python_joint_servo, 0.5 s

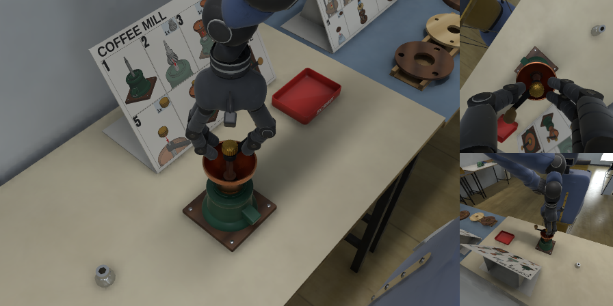R joints 134 21 -101 128 -68 35 159, 502 30 213, 0 0 -100, 76 65 0, 40, tips 0 -32 177, 15 31 178, -15 31 178. Torso joints 494. Camera 103 434 873, 45 -45 -77, -71 -70 0
arm.servo_j([2.331, 0.360, -1.756, 2.226, -1.186, 0.608, 2.778])
arm.gripper.move(0.040)
arm.move_thumb(0.000, -0.032, 0.177)
arm.move_index(0.015, 0.031, 0.178)
arm.move_middle(-0.015, 0.031, 0.178)
torso.move(0.494)

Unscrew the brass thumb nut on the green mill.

arm.servo_j([2.328, 0.361, -1.753, 2.226, -1.188, 0.608, 2.856])
arm.gripper.move(0.034)
arm.move_thumb(0.000, -0.027, 0.177)
arm.move_index(0.015, 0.027, 0.178)
arm.move_middle(-0.015, 0.027, 0.178)
